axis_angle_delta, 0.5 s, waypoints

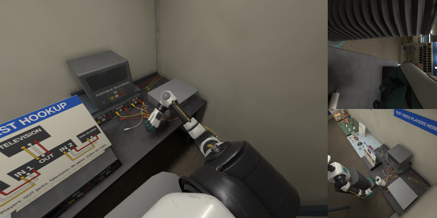R 431 -223 88, 45 50 -74, -75 66 0, 11, tips 15 29 124, 15 65 126, 7 43 74, -10 41 66, -21 39 60. Base. Head -38 45. Camera 67 -54 668, 53 -43 -73, -62 -79 1

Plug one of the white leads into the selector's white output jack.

position: -0.1 -0.1 0.0; rotation: 0.93 -0.32 -0.19 0.1; gripper: 1.0; thumb: 0.0 0.0 0.0; index: 0.0 0.0 0.0; middle: 0.0 0.0 -0.1; ring: 0.0 0.0 0.0; little: 0.0 0.0 0.0
base: 1.8 -4.9 9.4
